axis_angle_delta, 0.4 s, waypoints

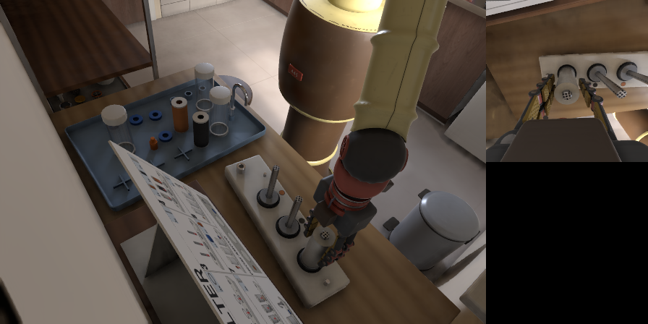R 538 465 126, -1 0 -100, -12 -99 0, 54. Base. Camera 873 583 720, -42 -48 -77, -81 58 8

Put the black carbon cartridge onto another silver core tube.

position: 0.0 -1.2 7.2; rotation: 0.72 -0.70 0.01 0.2; gripper: 5.4
base: 0.0 0.0 0.0
